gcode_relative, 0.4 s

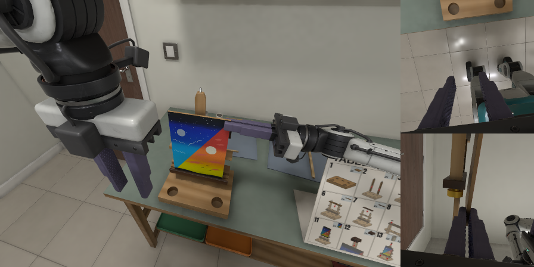R 515 39 1113, -1 100 3, -100 -1 4, 5. L 280 180 1121, 0 0 -100, 2 -100 0, 40. Base. Head 15 40. Camera 152 22 1379, 74 20 -64, 26 -97 0

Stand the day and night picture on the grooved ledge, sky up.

T1 G91 G1 X3.5 Y0.6 Z0.1 A-0.1 B0.8 C0.0 S0.0
